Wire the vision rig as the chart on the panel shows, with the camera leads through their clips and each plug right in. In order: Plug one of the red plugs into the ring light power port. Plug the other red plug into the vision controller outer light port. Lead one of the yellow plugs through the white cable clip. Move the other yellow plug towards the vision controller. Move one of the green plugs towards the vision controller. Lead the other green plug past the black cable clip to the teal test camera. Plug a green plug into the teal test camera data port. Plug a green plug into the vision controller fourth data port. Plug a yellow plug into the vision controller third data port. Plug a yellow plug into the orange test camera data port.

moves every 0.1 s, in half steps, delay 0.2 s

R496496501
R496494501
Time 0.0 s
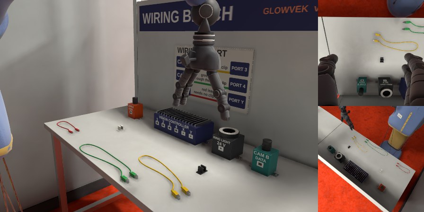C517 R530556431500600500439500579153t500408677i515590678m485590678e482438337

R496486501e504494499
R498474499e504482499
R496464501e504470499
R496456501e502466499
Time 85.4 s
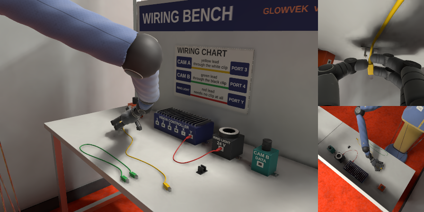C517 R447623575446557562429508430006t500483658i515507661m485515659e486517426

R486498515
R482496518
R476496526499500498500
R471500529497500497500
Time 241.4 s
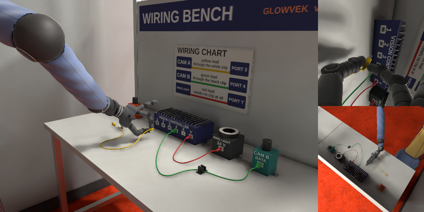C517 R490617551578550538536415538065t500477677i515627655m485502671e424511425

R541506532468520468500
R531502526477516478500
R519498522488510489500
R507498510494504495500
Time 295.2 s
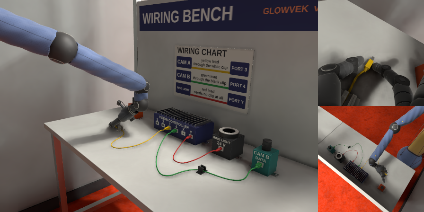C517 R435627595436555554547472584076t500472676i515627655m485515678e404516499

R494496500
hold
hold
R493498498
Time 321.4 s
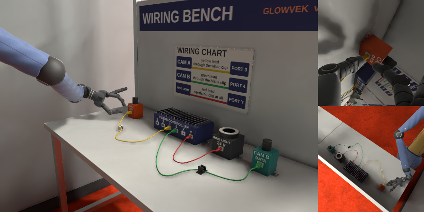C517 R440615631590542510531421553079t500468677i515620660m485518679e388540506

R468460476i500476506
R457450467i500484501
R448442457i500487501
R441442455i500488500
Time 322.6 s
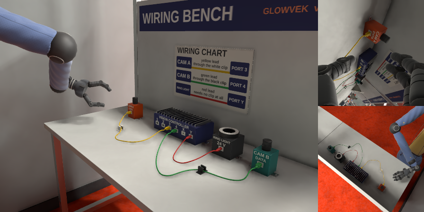C517 R419595613590542510531421553073t500455676i515554678m485546678e404516500

Rm500503500
hold
hold
R494496502
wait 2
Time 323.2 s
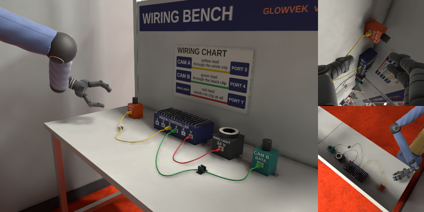C517 R419595613590542510531421553081t500448677i515551678m485550678e404517500

hold
R487498491t500492500i500508500m500509500
R478498483t500483500i500516500m500517500
R476498482t500478500i500524500m500524500
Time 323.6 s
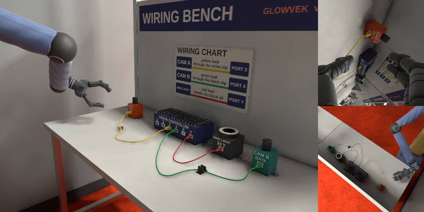C517 R418595612590542510531421553084t500446677i515552678m485552678e404516500

R477496484t500474500i500526500m500526500
R484496488t500475500i500520501m500520501
Rt500485500
Ri500508499m500508499
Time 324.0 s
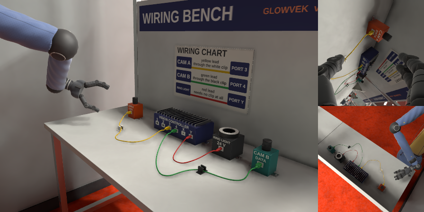C517 R414595609590542510531421553145t500415677i515583679m485583679e405513500

R496498501t500498499
hold
hold
hold
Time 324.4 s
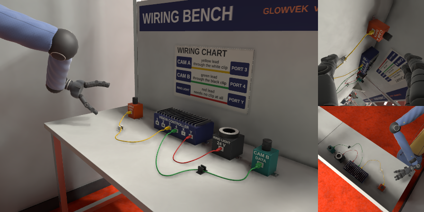C517 R414595609590542510531421553153t500409677i515590678m485590678e405513500

hold
hold
hold
hold
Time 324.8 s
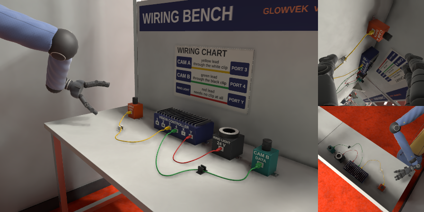C517 R414595609590542510531421553153t500408676i515590678m485590678e405513500

hold
hold
hold
hold
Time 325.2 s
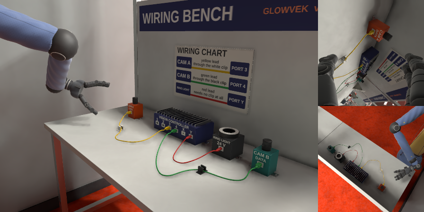C517 R414595609590542510531421553153t500408676i515590678m485590678e405513500

done
